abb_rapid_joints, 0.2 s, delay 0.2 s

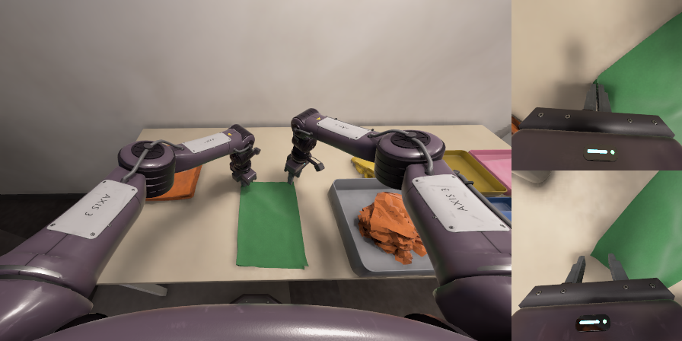R joints 83 14 -108 46 -71 10 79, 610 -164 57, -2 1 -100, -71 70 3, 43. L joints 78 1 -108 42 -64 1 89, 610 52 20, 10 0 -99, -70 -71 -8, 2. Torso joints 772. Base. Head 0 50. Camera 135 -1 683, 64 0 -77, 0 -100 0
T_ROB_R: MoveAbsJ [82.8,14.1,-108.3,45.7,-70.9,10.0,78.8], vmax, fine, tool0;
T_ROB_R: g_MoveTo 43.2;
T_ROB_L: MoveAbsJ [77.8,1.2,-108.5,41.9,-64.0,0.8,89.1], vmax, fine, tool0;
T_ROB_L: g_MoveTo 2.5;
Set_torso [771.7];
Set_base [0.0,0.0,0.0];
Set_head [0.0,50.1];

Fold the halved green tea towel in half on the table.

T_ROB_R: MoveAbsJ [80.1,11.0,-109.6,39.9,-69.0,10.9,77.0], vmax, fine, tool0;
T_ROB_L: MoveAbsJ [77.8,1.2,-108.5,41.9,-63.9,0.8,89.1], vmax, fine, tool0;
T_ROB_L: g_MoveTo 1.4;
